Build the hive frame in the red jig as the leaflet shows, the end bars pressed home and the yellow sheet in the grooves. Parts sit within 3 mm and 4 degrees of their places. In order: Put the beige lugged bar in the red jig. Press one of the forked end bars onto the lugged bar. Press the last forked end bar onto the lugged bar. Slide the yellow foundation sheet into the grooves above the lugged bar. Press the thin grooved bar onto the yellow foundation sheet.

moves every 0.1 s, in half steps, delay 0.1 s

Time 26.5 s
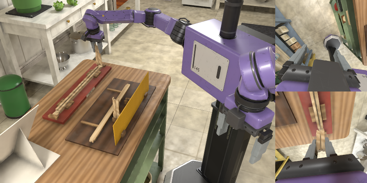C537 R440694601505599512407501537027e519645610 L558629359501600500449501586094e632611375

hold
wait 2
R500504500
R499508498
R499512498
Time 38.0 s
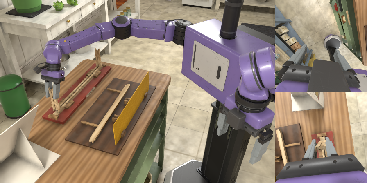C537 R398696495487592464407501537031e479636553 L558629359501600500449501586094e632611375

R500514500
R500514500
R499514498
R499514498
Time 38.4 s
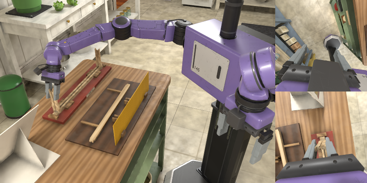C537 R398698495487593464407501537031e479637553 L558629359501600500449501586094e632611375

R499512498
hold
R500508500
hold
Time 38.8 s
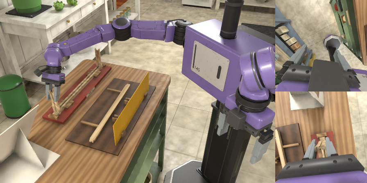C537 R398699495487592464407501537031e479637552 L559629359501600500449501586094e632611375

hold
hold
R500506500502498499514
R500502500502498499516
R497484500
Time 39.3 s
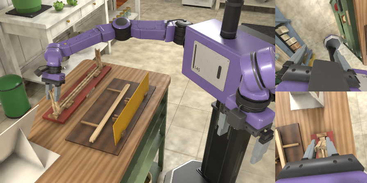C537 R399700495487593465407501537047e479637552 L559629359501600500449501586094e632611375

R498460501
R501428502
R507404502
R523390507502500499500
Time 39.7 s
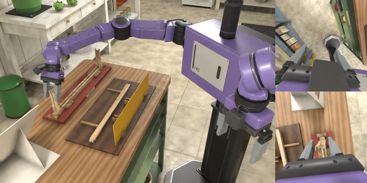C537 R398693495487593465407501536047e479633553 L558629359501600500449501586094e632611375

R545390516503500498500
R576414530509500496500
R603442540514500495500
R626472543514500495500
